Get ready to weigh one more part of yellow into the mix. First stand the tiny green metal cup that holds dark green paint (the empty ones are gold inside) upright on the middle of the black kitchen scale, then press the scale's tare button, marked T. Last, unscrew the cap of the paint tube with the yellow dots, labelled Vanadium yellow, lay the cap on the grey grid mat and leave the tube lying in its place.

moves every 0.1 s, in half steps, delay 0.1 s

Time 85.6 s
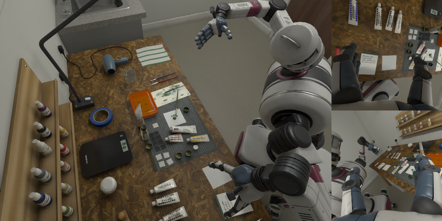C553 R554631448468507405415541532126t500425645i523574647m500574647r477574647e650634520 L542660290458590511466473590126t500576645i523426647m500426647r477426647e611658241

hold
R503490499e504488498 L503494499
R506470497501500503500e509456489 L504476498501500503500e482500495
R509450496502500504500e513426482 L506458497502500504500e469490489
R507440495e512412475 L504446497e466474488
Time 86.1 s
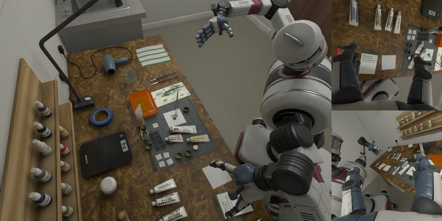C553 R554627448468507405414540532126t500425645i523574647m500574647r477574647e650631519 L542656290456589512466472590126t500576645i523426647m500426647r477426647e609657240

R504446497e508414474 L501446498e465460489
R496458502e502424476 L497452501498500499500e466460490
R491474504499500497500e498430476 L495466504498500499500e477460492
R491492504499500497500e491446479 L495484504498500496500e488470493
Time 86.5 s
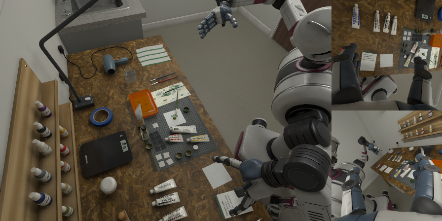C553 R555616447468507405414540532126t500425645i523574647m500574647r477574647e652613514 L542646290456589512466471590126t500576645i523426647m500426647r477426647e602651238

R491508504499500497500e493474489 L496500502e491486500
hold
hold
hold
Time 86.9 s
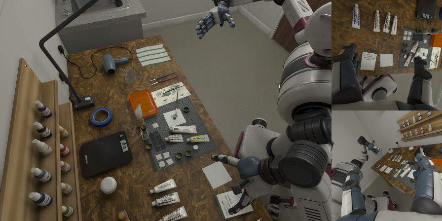C553 R553617448468507405415541532126t500425645i523574647m500574647r477574647e651606511 L541645290458590511466473590126t500576645i523426647m500426647r477426647e600647237

hold
hold
Li500495498r500495498
Li500485492r500485492
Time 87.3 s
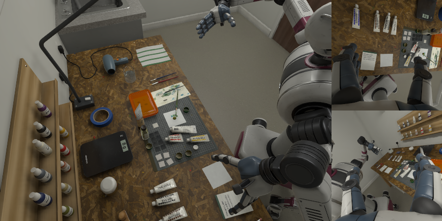C553 R553616448468507405415541532126t500425645i523574647m500574647r477574647e651606511 L541645290458590511466473590126t500576645i523426646m500426647r477426646e600647237

Li500483491r500483491
Li500478486r500478486
Li500484489r500484489
Li500490492r500490492
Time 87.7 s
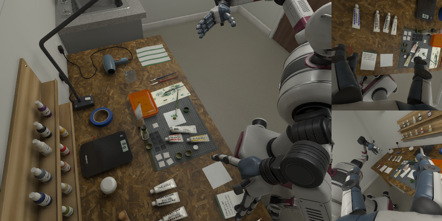C553 R553616448468507405415541532126t500425645i523574647m500574647r477574647e651606511 L542645290458590511466473590126t500576645i523404634m500426647r477404634e600647237

hold
hold
hold
Ri500506498r500506498
Ri500516492r500516492
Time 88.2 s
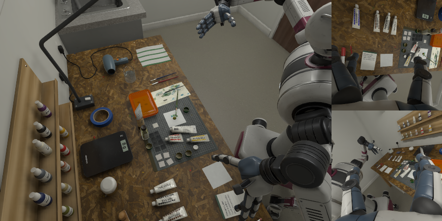C553 R553616448468507405415541532126t500425645i523574647m500574647r477574647e651606511 L542645290458590511466473590126t500576645i523398629m500426647r477398629e600647237

Ri500516492r500516492
Ri500521486r500521486
Ri500515489r500515489
Ri500511491r500511491
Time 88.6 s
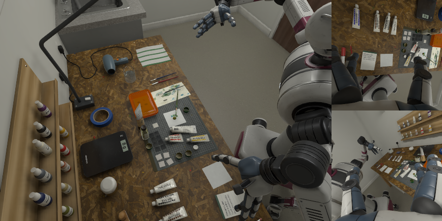C553 R553616448468507405415541532126t500424645i523595635m500574647r477595635e651606511 L542645290458590511466473590126t500576645i523398629m500426647r477398629e600647237

hold
hold
L474506534499512506500t500495500m500505500e491476500
L447512569496524511500t500488500m500512500e468462500
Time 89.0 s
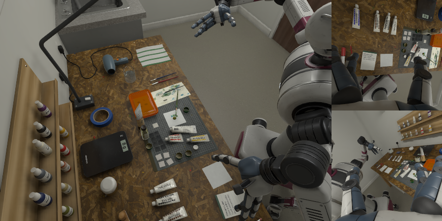C553 R553616448468507405415541532126t500424645i523602629m500574647r477602629e651606511 L542645290458590511466473590126t500576645i523398629m500426647r477398629e600647237

L435516587495530513500t500489500m500512500e450460504
L435516587497530514500t500490499m500511499
L436514585497530514500t500493500m500511500
L437514586496532516500t500494500m500512500
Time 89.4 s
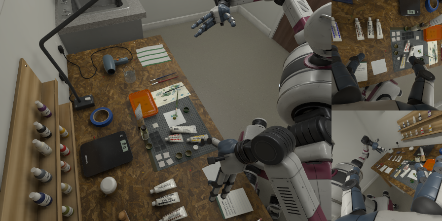C553 R553616448468507405414541532126t500424645i523603629m500574647r477603629e651607511 L528648308453586517488474596102t500562645i523397629m500442647r477397629e591639238

L435516587496532516500t500494500m500512500
R500500500 L436516585497532514500t500493499m500512500
L437516586497530514500t500492499m500512500
L443518589497530517500t500492499m500512500
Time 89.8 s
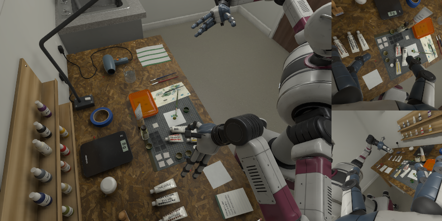C553 R554616448468507405414541532126t500424645i523603629m500574647r477603629e651606511 L515652326450583525513478597081t500555645i523397629m500456647r477397629e577633243

L454526593497532517500t500491500m500511500
L469532595496532516500t500491500m500505500
L492540596497532514500t500490500m500504500
L509546597497530514500t500490500
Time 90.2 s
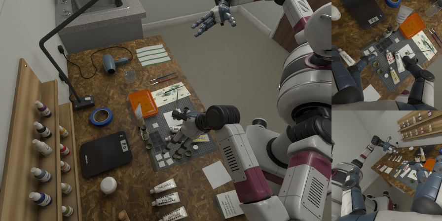C553 R553616448468507405414541532126t500424645i523603629m500574647r477603629e651606511 L506657346448579534536484592061t500546645i523397629m500467647r477397629e563628251

L523550593498528512500t500489500
L528552592498526512500t500493499i500502502m500514497r500502502
L531552591498526512500t500498500i500499500m500501500r500499500
L531552591498526512500t500495499i500500501m500504499r500500501
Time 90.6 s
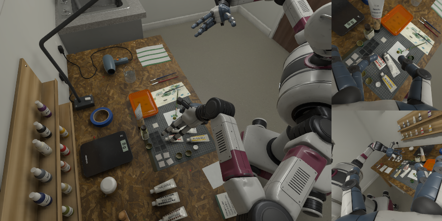C553 R554616448468507405414541532126t500424645i523603629m500574647r477603629e651606511 L510666363449575541552489585046t500536645i523398629m500471646r477398629e552627261

L531552591498526512500t500497500i500500499m500494501r500500499
L531550591498528512500
L532552589496528511500i500499499r500499499
L530552588496526511500i500499500r500499500
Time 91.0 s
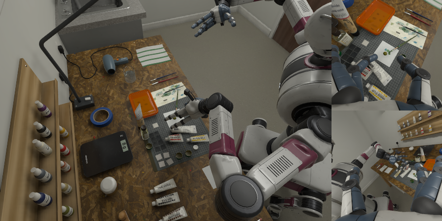C553 R554616448468507405414541532126t500424645i523603629m500574647r477603629e651606511 L517678384452572550570497572044t500533644i523398629m500470646r477398629e541628275

L527556582496526511500
L524558571499524511500e473536565
L516556548501516507500e484538544
L509552526500508504500e491534527
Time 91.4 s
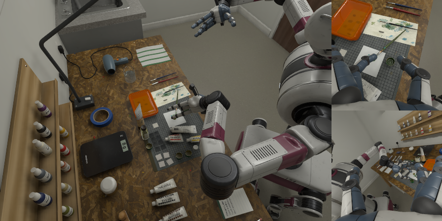C553 R553616448468507405414541532126t500424645i523603629m500574647r477603629e651606511 L523690401456570556581505558045t500533644i523397629m500469646r477397629e532633290

L504544509499504502500e496528511
L501534503
L498518499500502500500
L500506500
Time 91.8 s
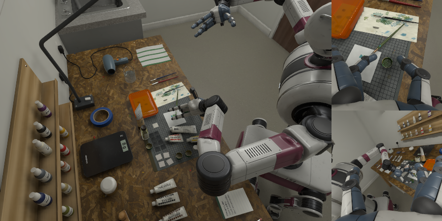C553 R553616448468507405415541532126t500424645i523603629m500574647r477603629e651606511 L524698403456570557582506556045t500533644i523397629m500469646r477397629e531638294

hold
hold
hold
L501502498
L502506497
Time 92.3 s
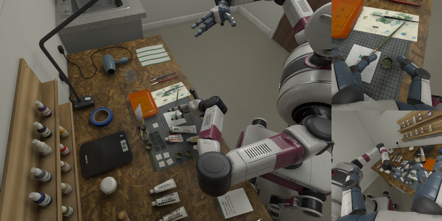C553 R553616448468507405414541532126t500424645i523603629m500574647r477603629e651606511 L524699403457570557583506556045t500533644i523398629m500469646r477398629e531639294

L504510498
L504510498
L504510498
L504512498
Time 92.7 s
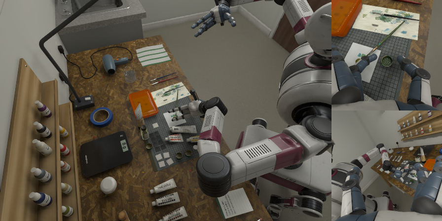C553 R553616448468507405414541532126t500424645i523603629m500574647r477603629e651606511 L524700402457570557583506556045t500533644i523398629m500469646r477397629e531640294

L504512498
L501512498
L501512498
L500512500
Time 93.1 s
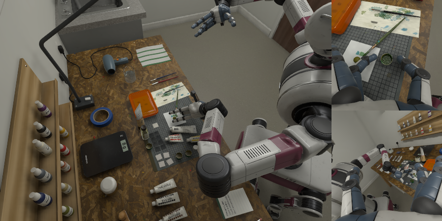C553 R554616448468507405414541532126t500424645i523603629m500574647r477603629e651606511 L525702402457570557583506556045t500533644i523398629m500469646r477398629e532641294

L500512500
L500510500
L500510500
L500500500
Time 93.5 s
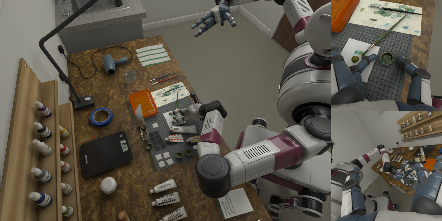C553 R554616448468507405414541532126t500424645i523603629m500574647r477603629e651606511 L525705402456569557583506556045t500532644i523398629m500469646r477397629e532642294

Lt500501501
hold
hold
hold
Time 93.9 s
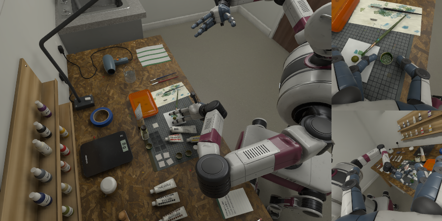C553 R553616448468507405414541532126t500424645i523603629m500574647r477603629e651606511 L525704401457570557583506556045t500532645i523398629m500469646r477398629e532642294

hold
Lt500493500m500507500
Lt500488500m500512500
Lt500488500m500512500
Lt500497500m500501500
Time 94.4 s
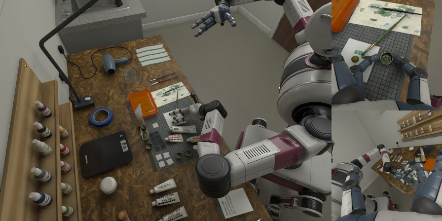C553 R554616448468507405414541532126t500424645i523603629m500574647r477603629e651606511 L525704402457570557583506556030t500526645i523398629m500477647r477398629e532642294

Lt500495499i500501501m500506498r500501501
Li500505504m500508497r500505504
L500486500i500506505m500506499r500506505
L498458499500498500500i500505504r500505504
